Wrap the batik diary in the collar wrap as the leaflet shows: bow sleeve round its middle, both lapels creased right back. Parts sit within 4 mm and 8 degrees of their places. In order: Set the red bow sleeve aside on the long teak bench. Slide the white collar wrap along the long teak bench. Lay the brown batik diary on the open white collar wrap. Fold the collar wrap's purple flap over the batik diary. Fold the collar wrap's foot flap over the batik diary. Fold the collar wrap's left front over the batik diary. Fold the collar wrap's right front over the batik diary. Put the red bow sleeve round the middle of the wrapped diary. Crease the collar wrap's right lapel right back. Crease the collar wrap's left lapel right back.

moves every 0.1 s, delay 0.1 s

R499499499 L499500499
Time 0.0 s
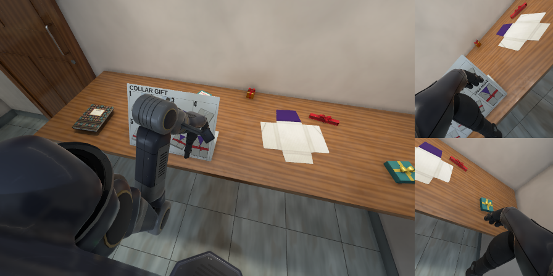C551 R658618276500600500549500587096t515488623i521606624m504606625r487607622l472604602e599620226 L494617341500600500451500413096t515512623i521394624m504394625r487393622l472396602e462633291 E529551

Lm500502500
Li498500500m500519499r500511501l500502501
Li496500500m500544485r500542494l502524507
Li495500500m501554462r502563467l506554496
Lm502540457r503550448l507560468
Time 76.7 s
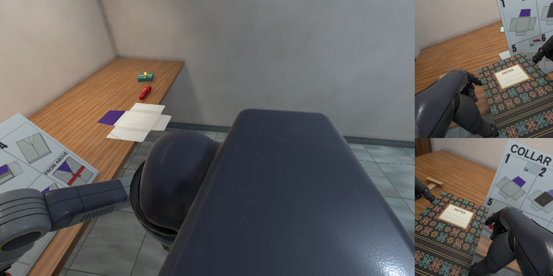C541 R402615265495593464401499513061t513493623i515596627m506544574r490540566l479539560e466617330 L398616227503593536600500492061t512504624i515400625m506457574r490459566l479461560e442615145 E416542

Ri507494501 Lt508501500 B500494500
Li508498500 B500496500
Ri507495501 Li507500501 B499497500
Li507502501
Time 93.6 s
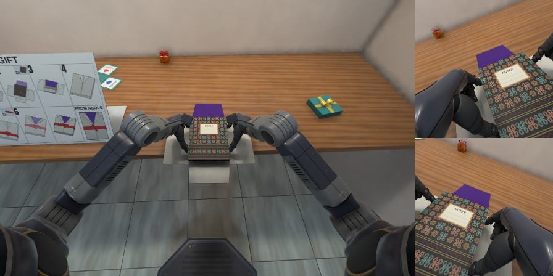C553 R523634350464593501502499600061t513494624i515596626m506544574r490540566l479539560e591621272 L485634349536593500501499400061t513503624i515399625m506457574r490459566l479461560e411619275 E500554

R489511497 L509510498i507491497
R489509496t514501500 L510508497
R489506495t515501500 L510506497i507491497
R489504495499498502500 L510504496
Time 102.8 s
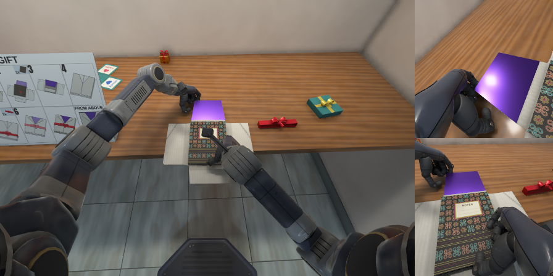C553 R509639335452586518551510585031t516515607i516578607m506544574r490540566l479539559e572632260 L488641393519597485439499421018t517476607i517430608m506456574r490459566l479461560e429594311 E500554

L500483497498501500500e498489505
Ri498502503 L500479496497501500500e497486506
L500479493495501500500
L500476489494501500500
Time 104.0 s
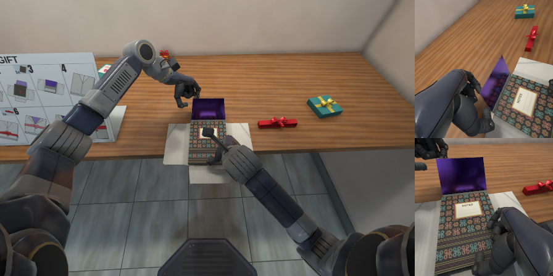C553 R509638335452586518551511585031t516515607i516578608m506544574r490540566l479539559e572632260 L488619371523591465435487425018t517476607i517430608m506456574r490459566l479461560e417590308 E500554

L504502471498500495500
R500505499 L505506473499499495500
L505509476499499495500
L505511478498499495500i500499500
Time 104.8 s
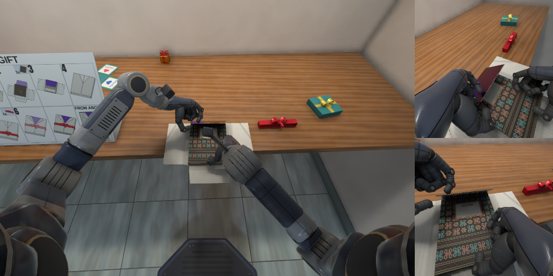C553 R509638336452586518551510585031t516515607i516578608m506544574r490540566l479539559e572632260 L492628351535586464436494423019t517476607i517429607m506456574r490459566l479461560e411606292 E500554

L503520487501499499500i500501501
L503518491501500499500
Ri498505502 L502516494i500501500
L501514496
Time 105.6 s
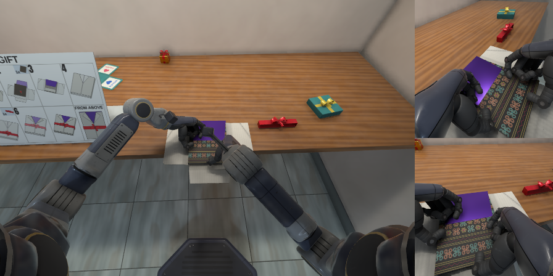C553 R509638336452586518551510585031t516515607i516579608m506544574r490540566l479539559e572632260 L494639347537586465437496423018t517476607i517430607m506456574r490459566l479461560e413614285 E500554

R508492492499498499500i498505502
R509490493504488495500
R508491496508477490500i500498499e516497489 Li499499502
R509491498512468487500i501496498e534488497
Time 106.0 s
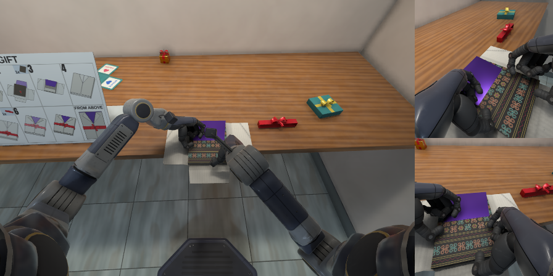C553 R512635333455588515541505591034t516515607i515584610m506544574r490540566l479539559e575632256 L493639347537586466437496423018t517476607i517431606m506456574r490459566l479461560e412614284 E500554

R510491499513463484500i501496498 Li499499502
R511491501514461483500
R511491503514461484500 Li499498502
R510493503513466486500e548460517
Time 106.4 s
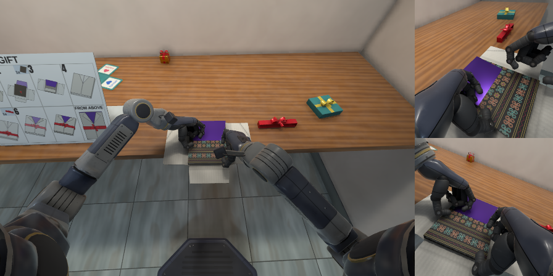C553 R516632333470595512485482597032t516515607i516579608m506544574r490540566l479539559e597621261 L493639347537586466437496423018t517476607i517431607m506456574r490459566l479461560e412614284 E500554

R507495504510472488500
R503497503506484493500
R501498501
R500499499500499500500 Li498497503
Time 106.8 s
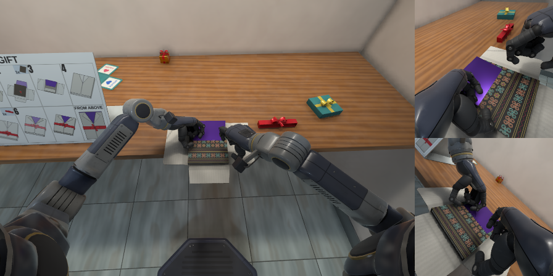C553 R519630335479597515451476584032t516515607i516579608m506544574r490540566l479539559e607610265 L493639347537586466437496423018t517476607i517431607m506456574r490459566l479461560e412614284 E500554

hold
R500500500
L500504499i498497502
L500504500 B499500500
L500504502i498496502 B497500500
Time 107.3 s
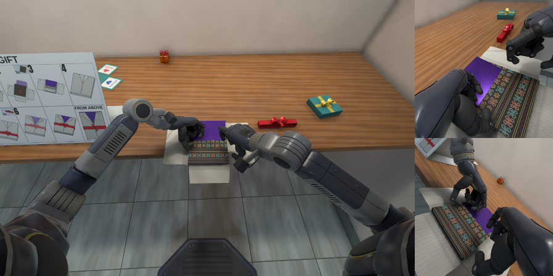C553 R520630335479597515450476584032t516515607i516579608m506544574r490540566l479539559e607610266 L493639347537586466437496423018t517476607i517431608m506456574r490459566l479461560e412614284 E500554

L499504504 B495500500
L499504506 B493499500
L499504509 B491499500
L500504511i498495503 B490499500
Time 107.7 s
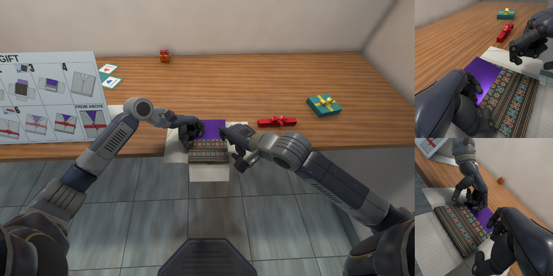C553 R520630335479597515451476584032t516515607i516579608m506544574r490540566l479539559e608610265 L493639349537586466436496423018t517476607i517431607m506456574r490459566l479461560e413613286 E500554

L500504512 B488500500
L499504513 B487499500
L499504514i498494503e503491512 B486499500
L500504516i498494503 B485499501
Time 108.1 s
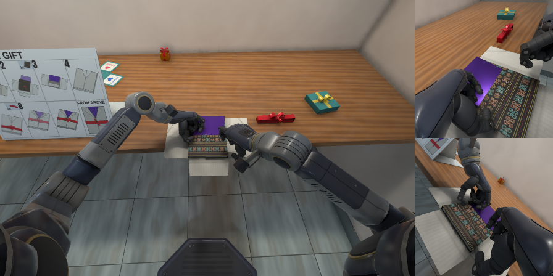C553 R520630335479597515451476584032t516515607i516579608m506544574r490540566l479539559e608610265 L493639355537586466436496423018t517476607i517431608m506456574r490459566l479461560e414610290 E500554

L500504517i498493503 B484499501
L499504516 B484499500
L499504517i498492503 B484499500
L499504517 B485499500
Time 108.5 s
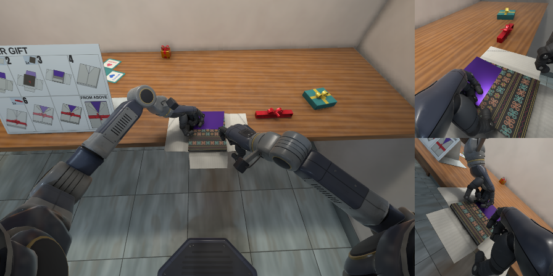C553 R520630335479597515451476584032t516515607i516579608m506544574r490540566l479539559e607610265 L493639362537586466436496423018t517476607i517431607m506456574r490459566l479461560e417607295 E500554

L499504516 B485499500
L500504515i498492503 B486499500
L500504514i498491503 B487499501
L500504513 B488500500
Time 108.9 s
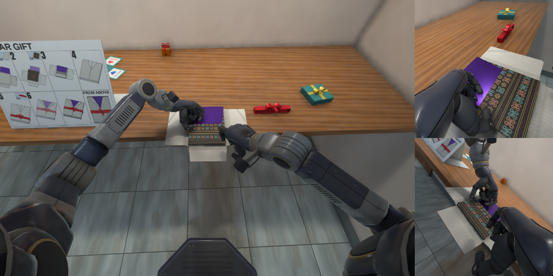C553 R520630335479597515451476584032t516515607i516579608m506544574r490540566l479539559e607610265 L493639369537586465436496423018t517476607i517431608m506456574r490459566l479461560e420604300 E500554

L500504511 B490500500
L500504509 B492499500
L500504507 B493499500
L500504505 B495500500
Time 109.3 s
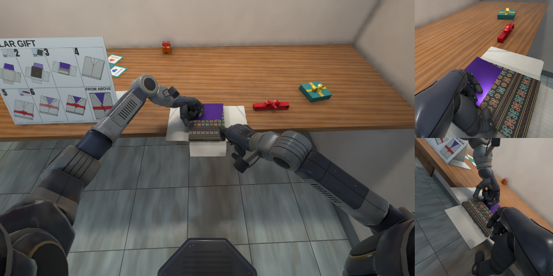C553 R520630335479597515451476584032t516515607i516579608m506544574r490540566l479539559e607610266 L493639373537586466436496423018t517476607i517430607m506456574r490459566l479461560e422602303 E500554

L500504503 B497500500
hold
hold
R485506502506494502500 L500502500500500500500i498493503
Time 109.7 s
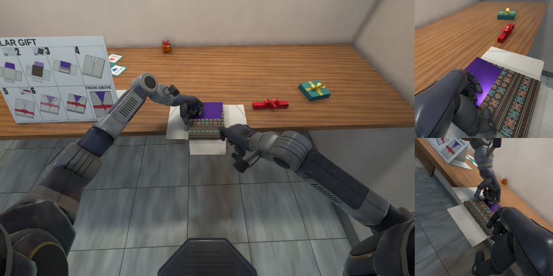C553 R520630335479597515451476584032t516515607i516579608m506544574r490540566l479539559e607610266 L493639374537586466436496423019t517476607i517429608m506456574r490459566l479461560e422602304 E500554

R471513504513488503500 L500504500
R470521503515486503500
R477527502514487504500
R487527504509492503500
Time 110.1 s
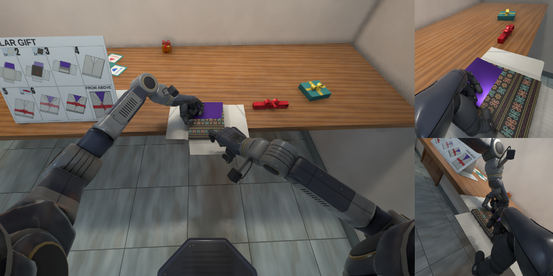C553 R508638337471591529438459567032t516515607i516579608m506544574r490540566l479539559e605614263 L493639374537586466436498423019t517476607i517429608m506456574r490459566l479461560e422602303 E500554

R494522507 Li498494503
R494512512
R493503516
R495495511
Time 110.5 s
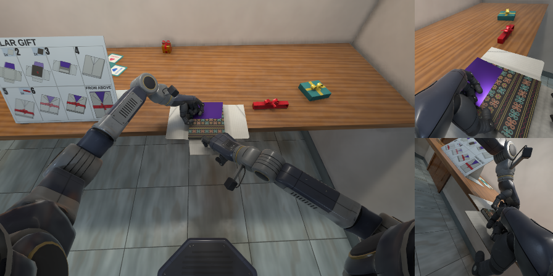C553 R505644341469590531437456564032t516515607i516579608m506544574r490540566l479539559e602615267 L493639374537586466436497423019t517476607i517429608m506456574r490459566l479461560e422602303 E500554

R498490503 Li498495503
R501488500498503500500
R502487502495506501500
R501485504492508502500
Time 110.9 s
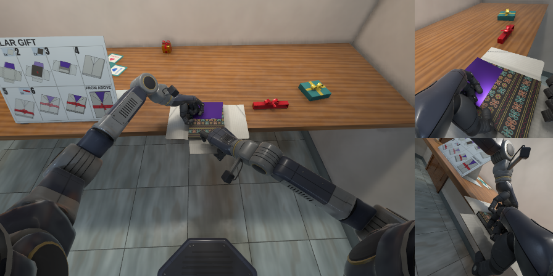C553 R505640343470591529439458567032t516515607i516579608m506544574r490540566l479539559e601615268 L493639374537586466436498423019t517476607i517429608m506456574r490459566l479461560e422602303 E500554

R502484507491510503500
R503485510490512504500
R503485513490513504500t500501500
R503487516491514504500
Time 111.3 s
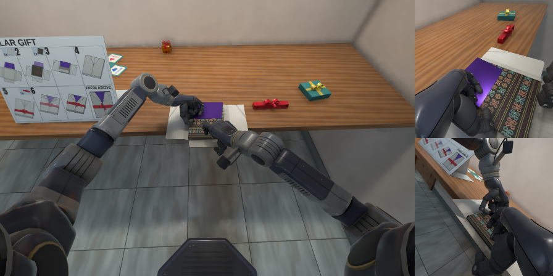C553 R506633347469593520455467583032t516515607i516579608m506544574r490540566l479539559e595618272 L493639374537586466436498423019t517476607i517429608m506456574r490459566l479461560e422602303 E500554

R504489518491515505500e489500516 Li498495503
R504492520491515506500t499500500
R504494521491514506500
R504497521492513506500
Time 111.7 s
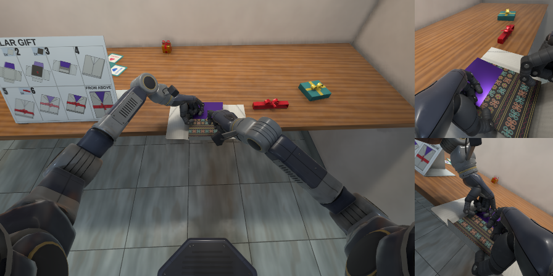C553 R507630354465592515474475593032t516515608i516579608m506544574r490540566l479539559e590618279 L493639374537586466436498423019t517476607i517429608m506456574r490459566l479461560e422602303 E500554

R504500520492512507500
R504504518492511507500 Li498496503
R504506516493510508500t499501500
R504507514494510509500
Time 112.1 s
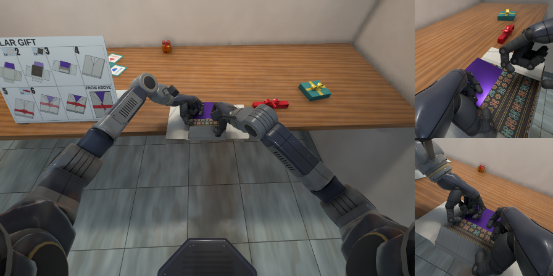C553 R509630363458590510494486599032t516514608i516579608m506544574r490540566l479539559e587618282 L493639374537586466436498423019t517476607i517429608m506456574r490459566l479461560e422602303 E500554

R503509513495509508500
R501511512495504504500 Li498496502
R500511509495499501500
R499511507496498500500e502492510
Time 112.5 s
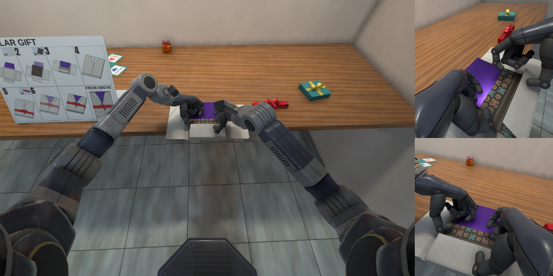C553 R509634368450586507504494600031t515515608i516579608m506544574r490540566l479539559e585618284 L493639374537586466436498423019t517476607i517430608m506456574r490459566l479461560e422602303 E500554

R499511505496497500500
R499510503494496500500
R499509502493496500500
R499505501
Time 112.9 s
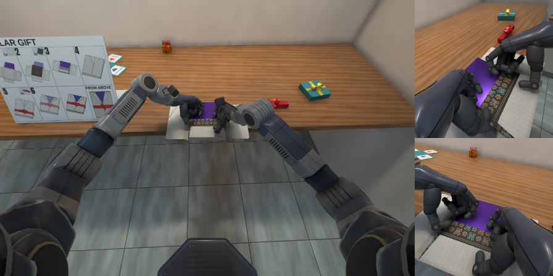C553 R509639370450586496498503600031t516515608i516578607m506544574r490540566l479539559e586614288 L493639374537586466436498423019t517476607i517430608m506456574r490459566l479461560e422602303 E500554

hold
Ri499501502
hold
hold
Ri499502502 Le497494503
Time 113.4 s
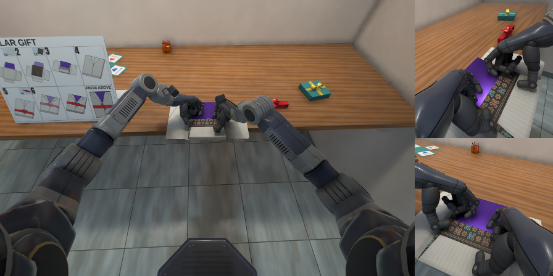C553 R509639370450586496498504600030t515515608i516578607m506544574r490540566l479539559e586614289 L493639374537586466436498423019t517476607i517429608m506456574r490459566l479461560e422602303 E500554

Rt500499500 Le492488504
Le491486505
Ri499503502 Li498497502e492485505
Le495488505
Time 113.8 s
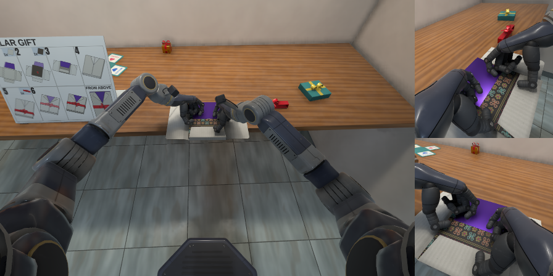C553 R509639370450586496498504600031t515515607i516578608m506544574r490540566l479539559e586614288 L493639374537586466436498423018t517476607i517430608m506456574r490459566l479461560e418596305 E500554

hold
Ri499504502
hold
Li499497502
Rt501500500
Ri499504503 L500502499t500506500i498490502
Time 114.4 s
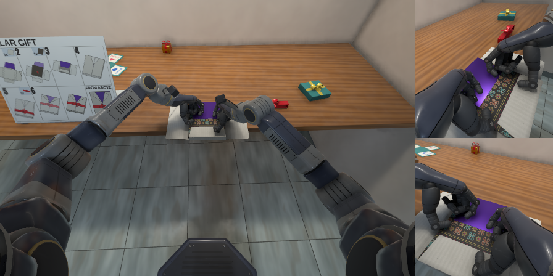C553 R509639370450586496498503600031t516515607i516578608m506544574r490540566l479539559e586614288 L493639375537586466436498423018t517476607i517430608m506456574r490459566l479461560e417595305 E500554

Ri499505503 L500496499t499509501i497486502
L496489498500497500500i497485502
L487485495504490499500i498489500
Rt499500500 L477486490508482498500i500501499e463508468
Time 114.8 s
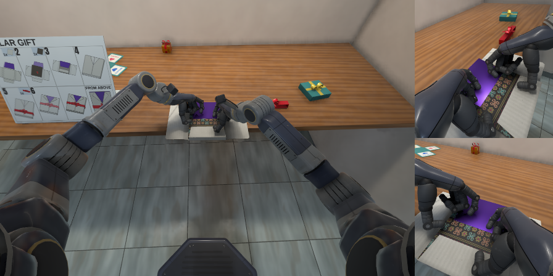C553 R509639370450586496498503600031t517515607i516577608m506544574r490540566l479539559e585614288 L490635373539587471442499419035t516485608i515414610m506456574r490459566l479461560e412595302 E500554

Ri498506502 L467492485511477497500i501506499e459515454
L462497482512475496500i501507499e465522443
Ri499506502 L460501481512473495500
L461504482513472495500
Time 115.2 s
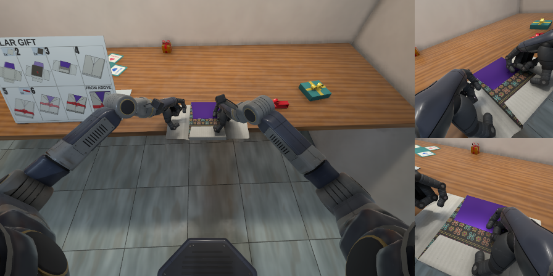C553 R509639370450586496498503600031t516515607i516578608m506544574r490540566l479539559e586614288 L472634367550586509482520404032t516485608i516421608m506456574r490459566l479461560e398605278 E500554

Ri498506502 L463508483513473495500
L467513485512475496500
Ri498506502 L475518488510478497500
L486520493507483498500
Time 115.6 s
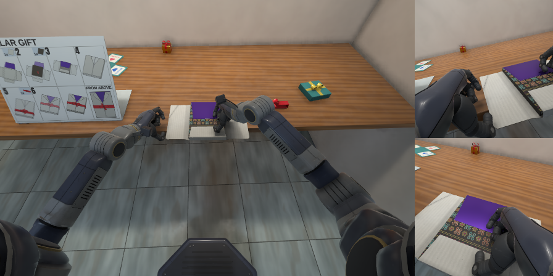C553 R509639370450586496498503600031t516515607i516579608m506544574r490540566l479539559e586614289 L459639363547578541518537409031t516485608i516421608m506456574r490459566l479461560e411625249 E500554

Ri499506502 L499520499503492500500
L508518503500498501500
Rt499500501 L513510504
L512502503
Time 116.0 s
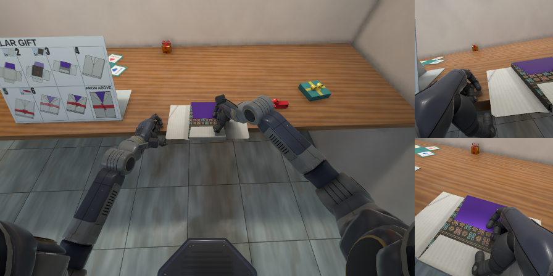C553 R509639370450586496498503600031t516515608i516579608m506544574r490540566l479539559e586614288 L462644364545578544522538410031t516485608i516421608m506456574r490459566l479461560e422631244 E500554

L507495501
Ri498507503 L502490501500500499500
L500487500500500497500
L500484500500500496500
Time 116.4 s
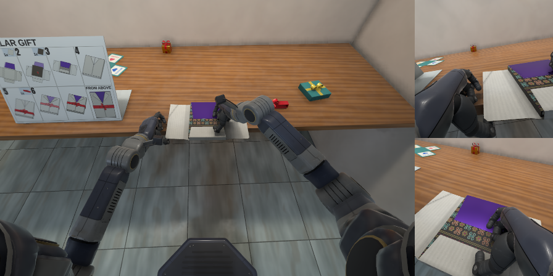C553 R509639370450586496498503600031t515515608i516579608m506544574r490540566l479539559e586614288 L464641365546577544523538410032t516485608i516421608m506456574r490459566l479461560e423631246 E500554

Rt500500499 L503482501499501494500
L505482502498502493500
L508481502496503493500
L511481503495504494500e481490522
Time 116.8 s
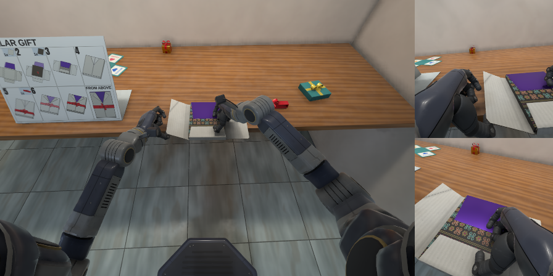C553 R509639370450586496498503600031t516515607i516579608m506544574r490540566l479539559e586614288 L466633365555574540524532408032t515485608i516421608m506456574r490459566l479461560e419629251 E500554

L514483505494505494500e480487527
L517485507493505496500e482485532
Ri499506502 L521488509492506498500
L524491512491507500500
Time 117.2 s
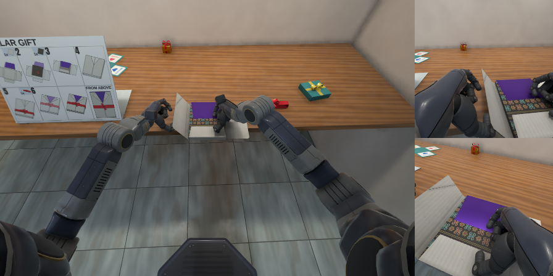C553 R509638370450586496498503600031t516515607i516579608m506544574r490540566l479539559e586614288 L476626368562574525516519403032t515485608i516421608m506456574r490459566l479461560e411623265 E500554

L525494515491507502500
Rt499499501 L525496517492506504500t501499500
L525498519494505506500
L524501520497503507500
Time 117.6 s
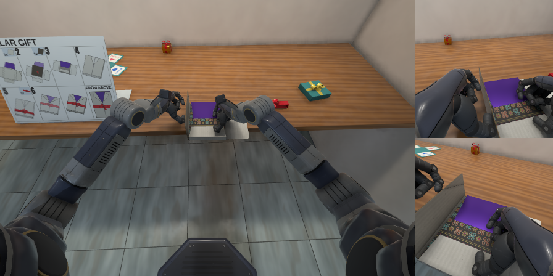C553 R509639370450586496498503600032t515515608i516579608m506544574r490540566l479539559e586614288 L487625376558581511506509401031t516484608i516421608m506456574r490459566l479461560e410612284 E500554

L521504520499501507500
L518507520500500506500e512486526
L515509520500499505500t501501500
L513511519500499504500
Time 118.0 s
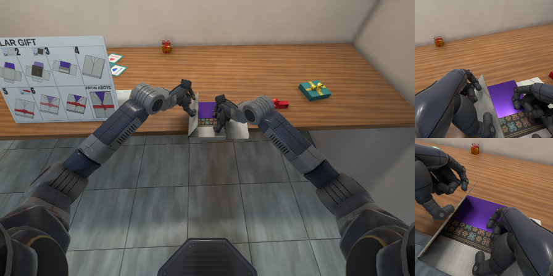C553 R509638370450586496498503600032t515515608i516579608m506544574r490540566l479539559e586614288 L493627383552585510505508401031t516484607i516421608m506456574r490459566l479461560e415606296 E500554

L511513517
L508513515501500501500
Rt500500499 L505513513
L503512510
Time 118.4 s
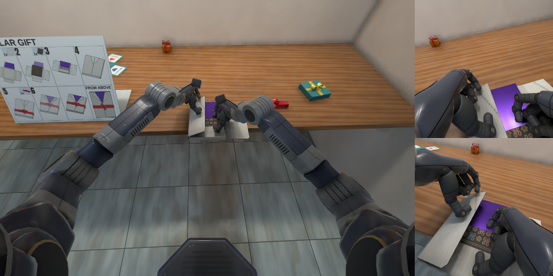C553 R509638370450586496498503600032t515515607i516579608m506544574r490540566l479539559e586614288 L497634391550586510505509401032t517485607i516421608m506456574r490459566l479461560e421605300 E500554

L501511506t499500500
Ri498505502 L501510503
L502509501
L502507500
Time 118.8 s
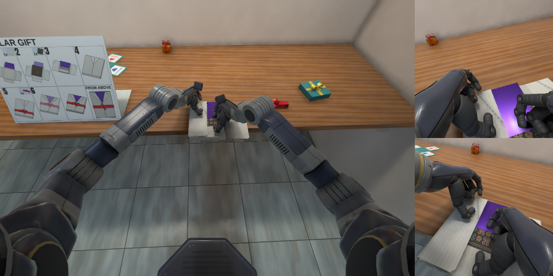C553 R509638370450586496498503600032t515515607i516579608m506544574r490540566l479539559e586614288 L498637392550586510505509401032t516485607i516421608m506456574r490459566l479461560e423606301 E500554

Lt499500500
hold
L501504500
Ri499504502
R499502499
R499496499
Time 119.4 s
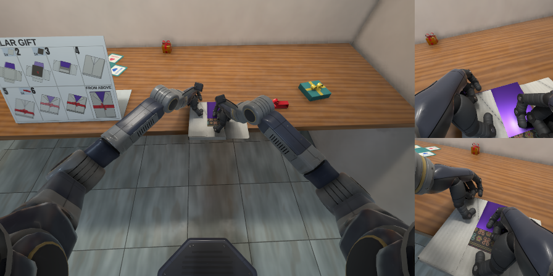C553 R509638370450587496498503600032t515515607i516580608m506544574r490540566l479539559e586614289 L498638393550586510505509401032t516485607i516421608m506456574r490459566l479461560e423606301 E500554

R505490498500501500500 Lt498500500
R518485495506503500500i499501500
R534486491511506500500i500497498
R547493488514508501500i501496498e512522450 Lt497499501
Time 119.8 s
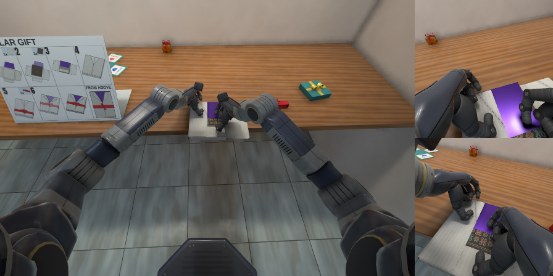C553 R514634369450587503501498600034t515515607i515583610m506544574r490540566l479539559e589617281 L498638392550586510505509400032t517486607i516421608m506456574r490459566l479461560e423605301 E500554

R553501487516509501500e504526437
R554507487517510500500i500498500e490528431
R549513488516509500500e471528434
R538519491513508500500e461522445
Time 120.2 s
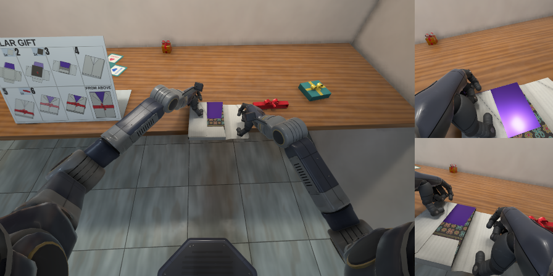C553 R539636364452581533517471594031t515515607i516579608m506544574r490540566l479539559e584629252 L498637392550586510505509401031t516485608i516421608m506456574r490459566l479461560e423605301 E500554

R525521494510506500500e458515462
R509520499506503499500
R496516502
R488509503
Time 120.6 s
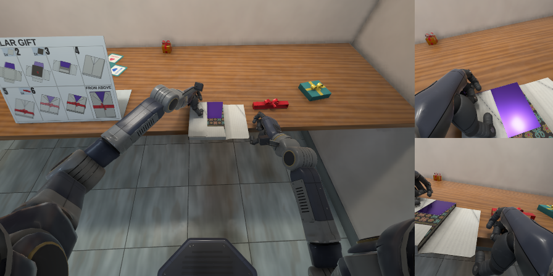C553 R545643363455578544522461590031t515515607i516579608m506544574r490540566l479539559e571634242 L498637393550586510505509401031t516485608i516421608m506456574r490459566l479461560e423605301 E500554

R487502503 Lt497499500
R492496502
R499491501500501501500
R501486500500501503500
